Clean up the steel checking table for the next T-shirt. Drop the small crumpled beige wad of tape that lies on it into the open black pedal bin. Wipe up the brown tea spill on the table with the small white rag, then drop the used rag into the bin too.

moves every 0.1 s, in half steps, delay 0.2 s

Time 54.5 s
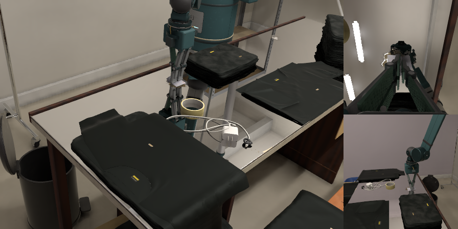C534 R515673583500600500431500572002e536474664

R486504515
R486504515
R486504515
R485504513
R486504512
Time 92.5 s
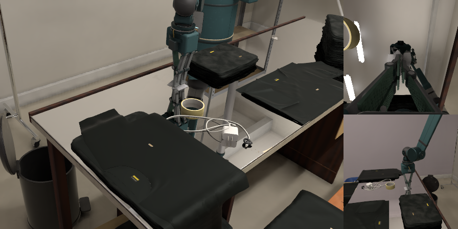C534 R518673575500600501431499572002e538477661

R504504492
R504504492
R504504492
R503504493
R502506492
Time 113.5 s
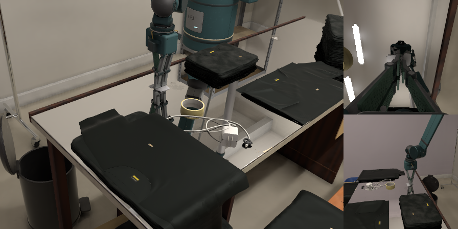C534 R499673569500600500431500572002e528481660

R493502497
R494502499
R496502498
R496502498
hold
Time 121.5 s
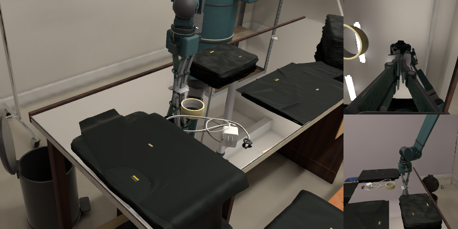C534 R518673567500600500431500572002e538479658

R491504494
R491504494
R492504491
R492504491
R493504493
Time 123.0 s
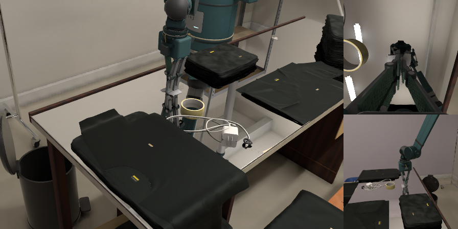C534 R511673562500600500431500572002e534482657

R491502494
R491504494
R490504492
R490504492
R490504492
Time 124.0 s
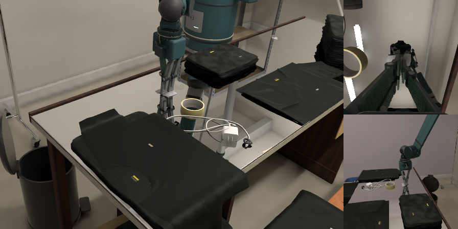C534 R506673559500600500431500572002e532484656

R491504497
R492504496
R493504497
hold
R497504499
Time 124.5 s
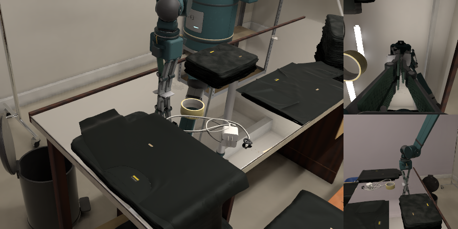C534 R504673558500600500431500572002e531484656

hold
hold
hold
R500490500
R497476499
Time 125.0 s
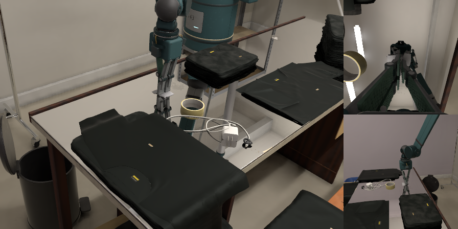C534 R503673558500600500431500572002e531484656

R494460499
R489450498
R471440500
R451438499
R435446501
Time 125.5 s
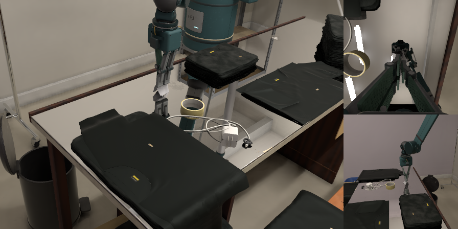C534 R500662558500600501431499572002e531478662

R426456502
R419468502
R416478504
R413486504
R416490504
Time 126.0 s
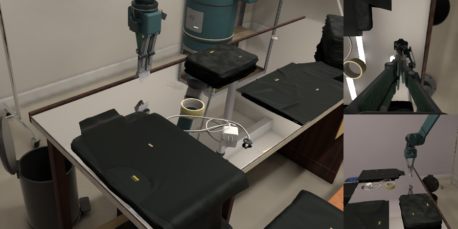C534 R479650558501600501431500572002e523475668

R416494504
R414498505
R410502506
R407504505
R410506506
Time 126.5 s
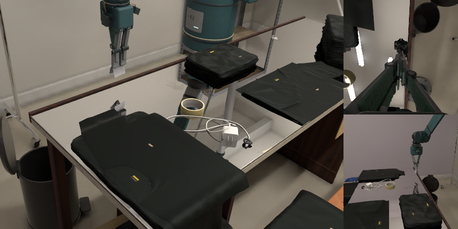C534 R455649560501600501431500572002e512478669

R414508508
R411510508
R411512505
R412514502
R413514501
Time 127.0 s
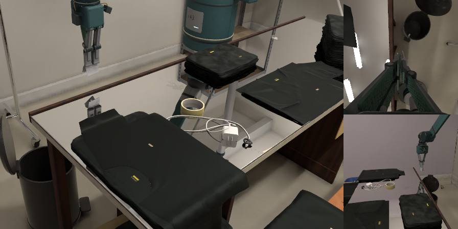C534 R430651561501600501431500572002e500486668

R416520501
R417528503
R419536502
R422544502
R430554500
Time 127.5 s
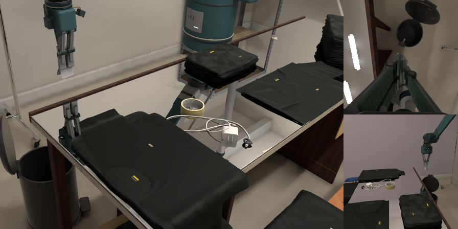C534 R407658562501600501431500572002e487497666

R437562497
R443566495
R449570496
R460576498
R470582499
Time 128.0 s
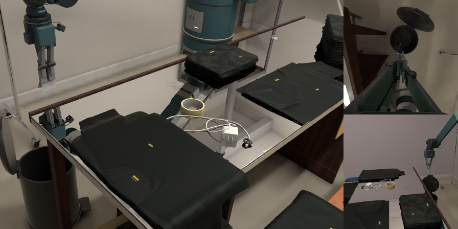C534 R390675562501600501431500572002e475515662

R482584498
R487586499
R490584500
R490584500
R491584501
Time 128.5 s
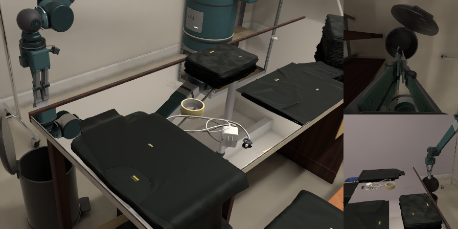C534 R384698561500600500431500572002e469533657

R492584503
R494582502
R494582502
R497574502
R498562501
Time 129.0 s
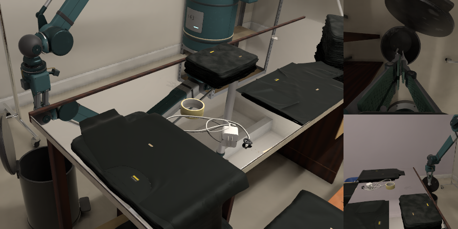C534 R382722562500600501431500572002e464552654

R499546498
R499534498
R499516498
R500504500
hold
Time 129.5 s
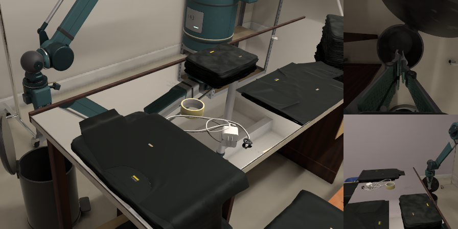C534 R382734562500600500431500572002e463562653

R500500500
hold
hold
hold
hold
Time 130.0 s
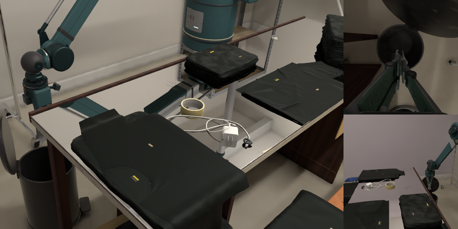C534 R382734562500600500431500572002e463562653

hold
hold
hold
hold
hold
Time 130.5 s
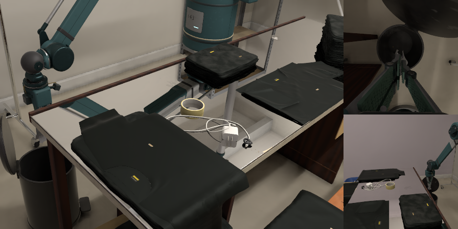C534 R382734562500600500431500572002e463562653

hold
hold
hold
hold
hold
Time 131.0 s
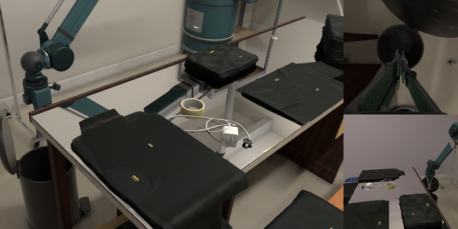C534 R382734562500600500431500572002e463562653

hold
hold
hold
hold
hold
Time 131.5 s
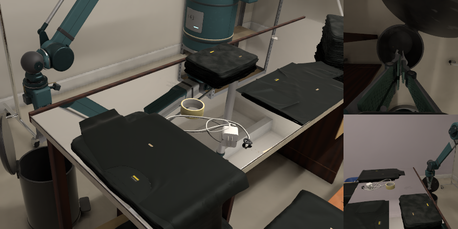C534 R382734562500600500431500572002e463562653

hold
hold
hold
hold
hold
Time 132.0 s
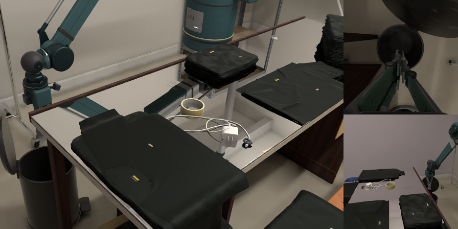C534 R382734562500600500431500572002e463562653

hold
hold
hold
hold
hold
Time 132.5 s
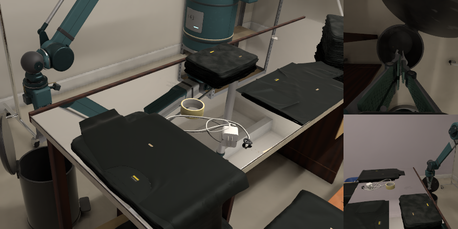C534 R382734562500600500431500572002e463562653

hold
hold
hold
hold
hold
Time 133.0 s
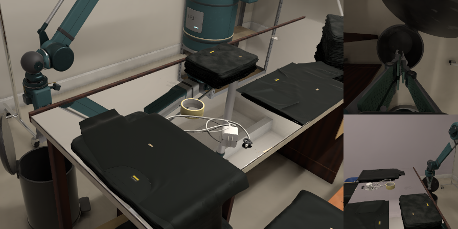C534 R382734562500600500431500572002e463562653

hold
hold
hold
hold
hold
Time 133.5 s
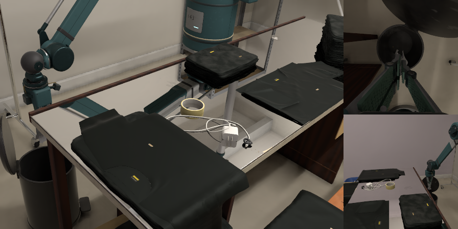C534 R382734562500600500431500572002e463562653

hold
hold
hold
hold
hold
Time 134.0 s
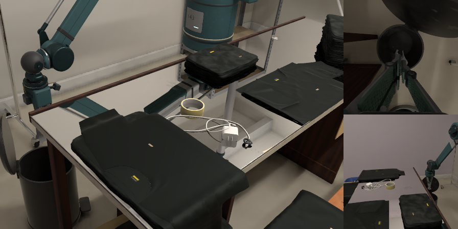C534 R382734562500600500431500572002e463562653

hold
hold
hold
hold
hold
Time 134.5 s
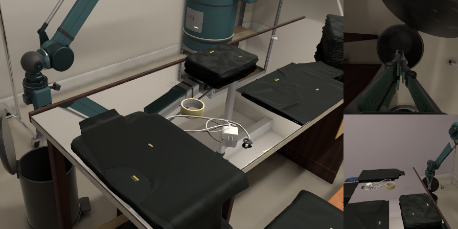C534 R382734562500600500431500572002e463562653

hold
hold
hold
hold
hold
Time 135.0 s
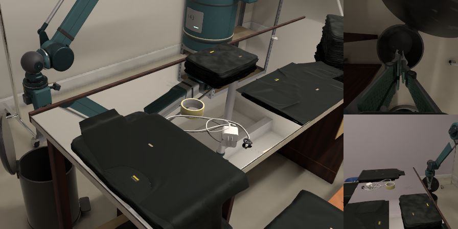C534 R382734562500600500431500572002e463562653

hold
hold
hold
hold
hold
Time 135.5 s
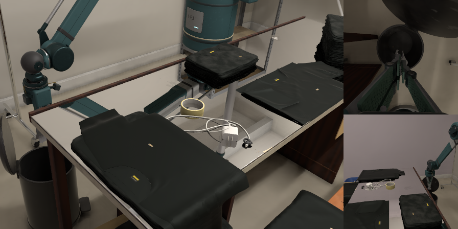C534 R382734562500600500431500572002e463562653

hold
hold
hold
hold
hold
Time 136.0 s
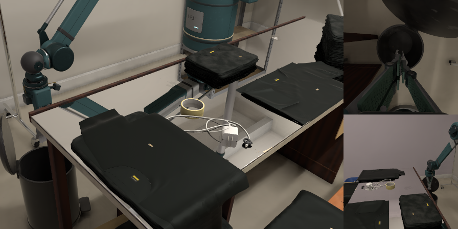C534 R382734562500600500431500572002e463562653

hold
hold
hold
hold
hold
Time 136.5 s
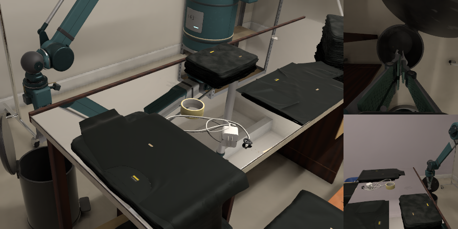C534 R382734562500600500431500572002e463562653

hold
hold
hold
hold
hold
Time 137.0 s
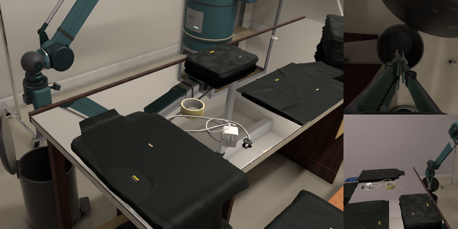C534 R382734562500600500431500572002e463562653

hold
hold
hold
hold
hold
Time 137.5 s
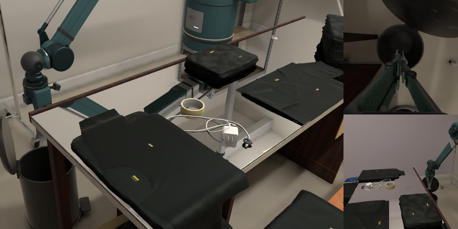C534 R382734562500600500431500572002e463562653

hold
hold
hold
hold
hold
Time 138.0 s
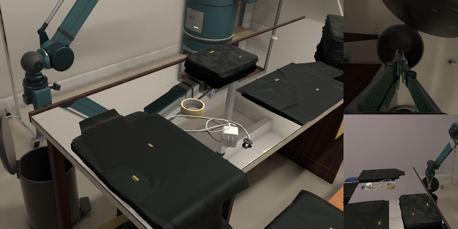C534 R382734562500600500431500572002e463562653

hold
hold
hold
hold
hold
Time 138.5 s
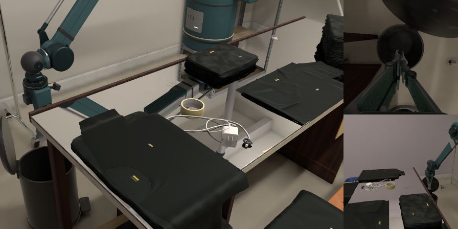C534 R382734562500600500431500572002e463562653

hold
hold
hold
hold
hold
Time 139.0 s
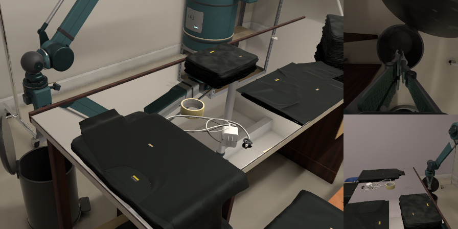C534 R382734562500600500431500572002e463562653

hold
hold
hold
hold
hold
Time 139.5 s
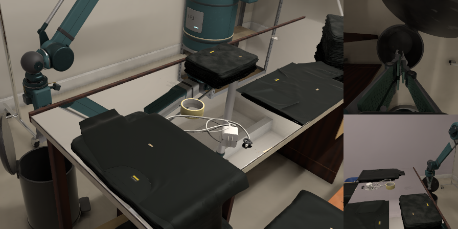C534 R382734562500600500431500572002e463562653

hold
hold
hold
hold
hold
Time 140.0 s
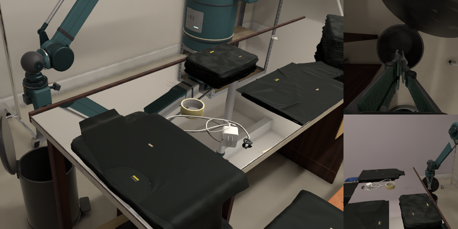C534 R382734562500600500431500572002e463562653

hold
hold
hold
hold
hold
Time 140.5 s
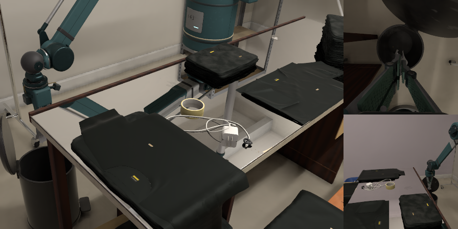C534 R382734562500600500431500572002e463562653

hold
hold
hold
hold
hold
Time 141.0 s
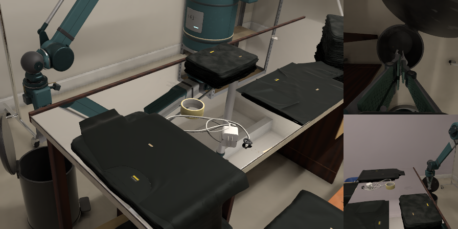C534 R382734562500600500431500572002e463562653

hold
hold
hold
hold
hold
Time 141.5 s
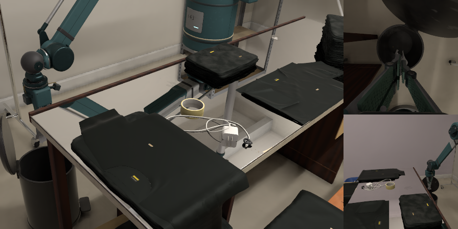C534 R382734562500600500431500572002e463562653

hold
hold
hold
hold
hold
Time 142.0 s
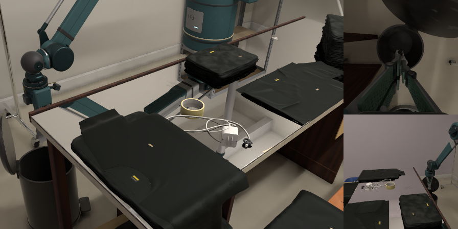C534 R382734562500600500431500572002e463562653

hold
hold
hold
hold
hold
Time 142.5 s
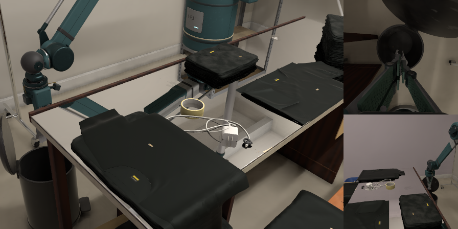C534 R382734562500600500431500572002e463562653

hold
hold
hold
hold
hold
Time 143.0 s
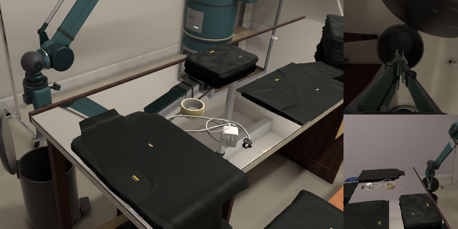C534 R382734562500600500431500572002e463562653

hold
hold
hold
hold
hold
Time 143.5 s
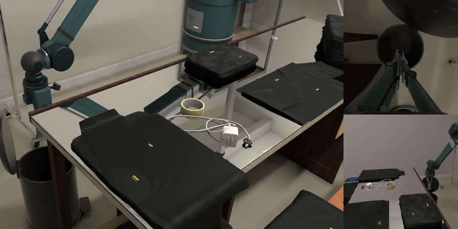C534 R382734562500600500431500572002e463562653

hold
hold
hold
hold
hold
